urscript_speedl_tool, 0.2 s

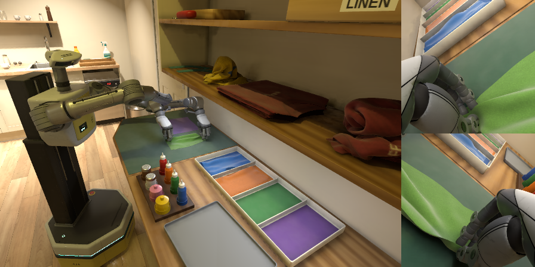R -190 671 1218, 3 100 -4, 56 -5 -83, 0, tips 18 45 134, 25 60 136, 7 58 135, -11 47 60. L 27 684 1271, 1 100 -2, -51 3 86, 4, tips 18 -44 131, 25 -64 134, 6 -64 133, -11 -43 70. Base. Camera 699, 1 46 89, 100 -2 0

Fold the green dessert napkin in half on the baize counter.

speedl(in_tool([0.000, 0.000, 0.000, 0.00, 0.00, 0.00]), a=5) # right
rq_move(255) # right
set_thumb([0.000, 0.000, 0.000]) # right
set_index([0.000, 0.000, 0.000]) # right
set_middle([0.000, 0.000, 0.000]) # right
set_ring([0.000, 0.000, 0.000]) # right
speedl(in_tool([0.000, 0.001, 0.002, 0.00, 0.00, 0.00]), a=5) # left
rq_move(255) # left
set_thumb([0.005, -0.025, -0.013]) # left
set_index([-0.003, 0.019, -0.008]) # left
set_middle([-0.001, 0.017, -0.008]) # left
set_ring([0.000, 0.000, -0.009]) # left
set_base([0.000, 0.000, 0.00])
